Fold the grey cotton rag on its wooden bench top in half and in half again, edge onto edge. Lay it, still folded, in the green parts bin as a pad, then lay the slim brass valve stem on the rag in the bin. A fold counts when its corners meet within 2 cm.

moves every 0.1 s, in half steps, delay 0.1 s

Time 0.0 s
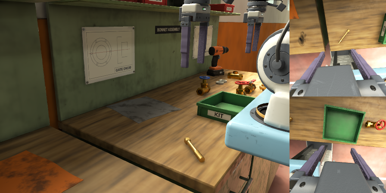C517 R606524488500600500561500579080e622429423 L534524408500600500561500579080e565429350

hold
R500506500 L500506500
R500518500e500518500 L500518500e500518500
R500538500e499536502 L500538500e500536500
R500556500e499552502 L500554500e499552502
R500564500e499556504 L500564500e499556504
R500562500e499556502 L500562500e499556504
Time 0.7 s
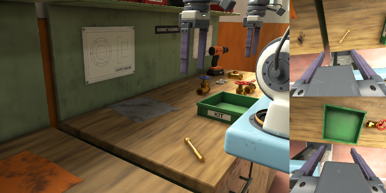C517 R606529488500600500561500579080e622433424 L534529408500600500561500579080e565433350

R500554500e500556500 L500556500e500556500
R500540500e502552494 L500540500e504552495
hold
hold
hold
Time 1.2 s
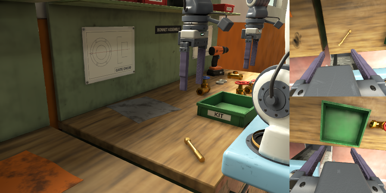C517 R606539488500600500561500579080e622444424 L534539408500600500561500579080e565444350

hold
R472518510500484500492 L485518529500520500492
R443534522500468500482 L467536559500542500482
R411552535500452500500 L448554591500564500500
R394562542500442500490 L438564608500576500490
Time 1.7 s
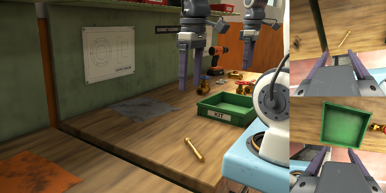C517 R602541489500600500555500583062e621444426 L532541412500600500567500574062e563445354

R387568544500436500500 L436568616500584500500
R383572545500434500490 L433572619500586500490
R383570545501434503500 L433572619502588501500
R386568543501434503490 L433570619502588501490
R395564540501434503500 L438564608502588501500
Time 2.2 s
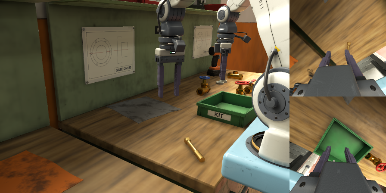C517 R580554498501600500516500599042e609449445 L519554434500600499596500527042e549452379

R404558537499434502496 L444558598502586501496
R404560537499436502500 L446560596502584501500
R399564539499438502500 L443564601502582501500
R394572542502440501500 L440572609502582501500
R394576542502440501500 L438576610502580501500
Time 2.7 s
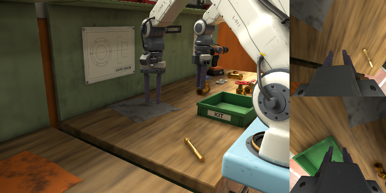C517 R560567506501600499471501596028e595459459 L507567455500600499595499468028e538468399

R404570537502442501500 L443572600502576501500
R419562531501448503500 L453562582502568501500
R448540519501464503500 L470542554502548501500
R472522510 L485522529
hold
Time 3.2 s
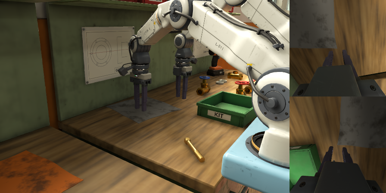C517 R542580513500600500438500578028e581473468 L497580473500600499568499427028e530491413

hold
hold
hold
R502520501 L499520502
R501540503 L499540504
R501558503 L496558505
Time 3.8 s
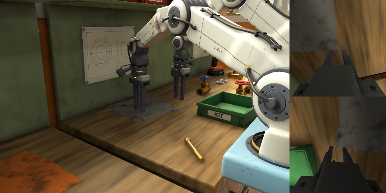C517 R541581513500600500436500576028e580474469 L496581475500600500565500424028e530494414

R499562502 L497562503
R500552500 L499552502
R500542500 L499542502
R500526500 L500526500
hold
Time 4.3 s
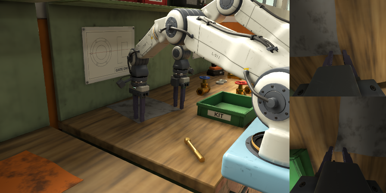C517 R541592513500600500436500577028e577480472 L496592476500600500565500424028e528500416

hold
hold
R499504502500500500492 L500504500500500500492
R497504503500500500482 L499504502500500500482
R497504503 L497504503
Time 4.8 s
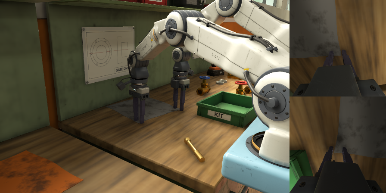C517 R541594514500600500436499577023e577480473 L495593476500600500565500424020e528501417

R497504503498500499495 L497504503498500499495
R496504505498500499495 L496504505498500499495
R496504505 L494504505
R496504505
R497504501 L498504499
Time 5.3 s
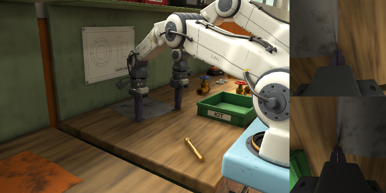C517 R540594514500600500436500577003e577481473 L495593477500600500565500424003e528502417

R504498487 L505498485
R513490466 L513492466
R523480442 L523482442
R530472424 L530472424
R536466413 L537464411
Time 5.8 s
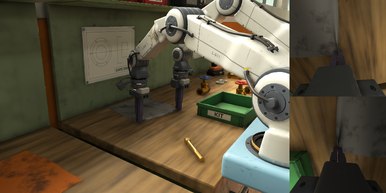C517 R541593511500600500436500577003e577478471 L496593473500600500565500424003e529497415

R540462406 L539462403
R543462403 L542460400
R546460401 L546462401
R550462402 L550462402
R555462406 L555462404
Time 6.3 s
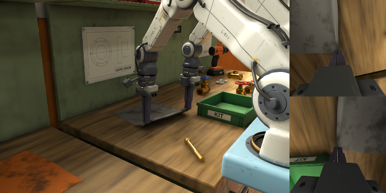C517 R549585492500600500436500577003e583465460 L504585455500600500565500424003e533476404

R562462411 L561462408
R567462414 L566462412
R568462419 L568462417
R565464422 L567464422
R557470432 L560468431
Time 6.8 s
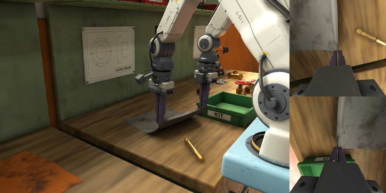C517 R561578474499600500436499577003e593454447 L516578436500600500565500424003e541461392

R549476444 L548474442
R533484462 L531484462
L517492480
hold
hold
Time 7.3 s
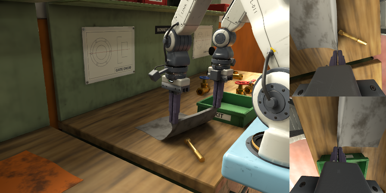C517 R570573464499600500436500577003e602448438 L525573426500600500565500424003e548454383

hold
hold
R488500519499500497500 L486498517499500497500
R473500538495498494500 L475498534495500496500
R456500559492498493500 L458500552492500493500
R446500571490498491500 L451502562490500493500
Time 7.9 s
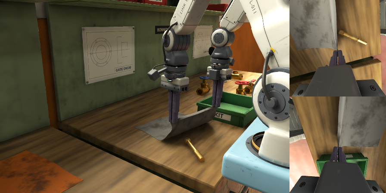C517 R569573466501600499436501576003e601449439 L524573428501600499565499424003e547455384

R440504577490500491500 L442506570488500490500
R437512581488500490500 L439512573488500490500
R437524579487500489500 L438524575487500489500
R438534577487500489500 L439534573487500489500
R439544573487500489500 L440544571487498489500
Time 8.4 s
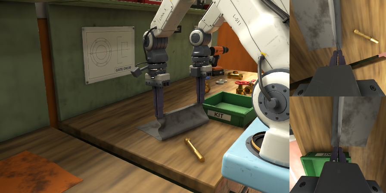C517 R557574481507599491436512576003e589458452 L513574441507599491564488424003e538466397

R442550570488500490500 L441550567488498490500
R447554563490500491500 L447554563490500491500
R453552554492500491500 L453552556492500491500
R463546545494500494500 L461546544494500494500
R472536535495500496500 L470536535495500496500
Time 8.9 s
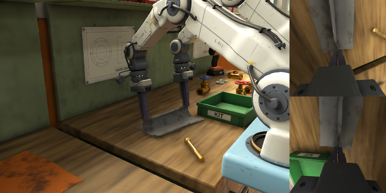C517 R545584494515597483437523574003e577474466 L501584455515597483563477426003e527489410

R482522524497500497500 L481522521
R490510512498500499527 L490512512498500499527
R496504505
hold
hold
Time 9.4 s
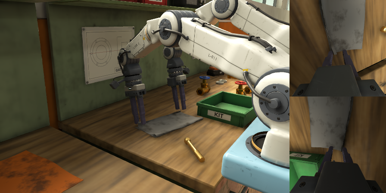C517 R542588499517597480437526573030e573482470 L497589459517597480563474427030e524501414

hold
hold
R498472499505500504500 L485470489505500504500
R494444498510500507504 L468442475510500507505
R481428481513504511500 L455420450513498511500
R467430464515512511500 L453416429513494512500
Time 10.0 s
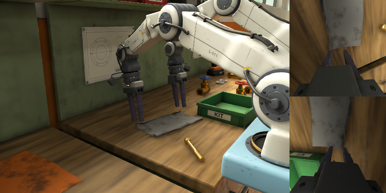C517 R541584499514598483437522574034e574480469 L495583457515597483564478426035e524497412

R457450451513532506500 L459430418511480512500
R452466445511554504500 L470446417507466511500
R447484437510570501500 L476460417503456509500
R440492431511576499500 L478466411502452507503
R435496421511578499500 L476464402502450507500
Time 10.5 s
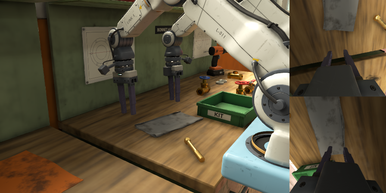C517 R532575489507599490461512591034e576470459 L487571441509599491577487438035e524477398

R432498418511580499500 L476466396502448507500
R434500418511582499500 L478466398502448507500
R436500423511582499500 L478468403501448509500
R438504424510580501500 L479470407501450509500
R436508423510580501500 L480470405501450509503
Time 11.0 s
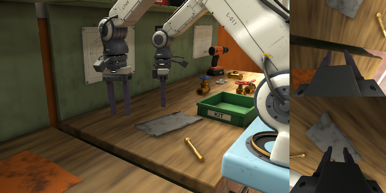C517 R519575473504600495515504599034e571469450 L483565422506600496595493469038e526464384

R432516418508580501500 L476468398502450507500
R429524413508580501500 L475466393502450507500
R434530418508578501500 L478466398502452507500
R443530429508570501500 L481472414502456507500
R462524454506550500500 L487480441501470504500
